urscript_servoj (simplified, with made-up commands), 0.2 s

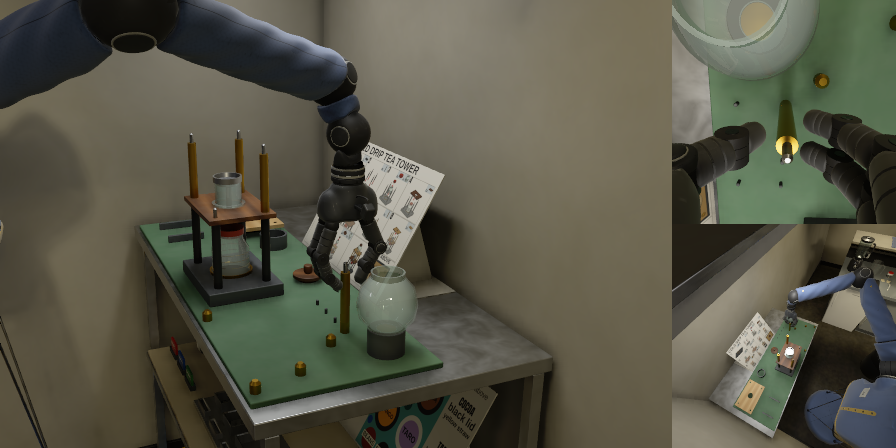R joints 121 39 -131 94 -68 21 -48, 828 -350 126, 0 0 -100, -99 -16 0, 31, tips 0 -27 176, 15 26 178, -15 26 178. Torso joints 602. Base. Camera 482 -1605 643, 24 92 -31, 97 -25 1
servoj([2.1068, 0.6826, -2.2882, 1.6396, -1.1873, 0.3740, -0.8453])
rq_move(204)
set_thumb([0.000, -0.027, 0.176])
set_index([0.015, 0.026, 0.178])
set_middle([-0.015, 0.026, 0.178])
set_torso([0.602])
set_base([0.000, 0.000, 0.0000])

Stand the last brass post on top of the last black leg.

rq_move(216)
set_thumb([0.000, -0.024, 0.176])
set_index([0.015, 0.021, 0.178])
set_middle([-0.015, 0.021, 0.178])
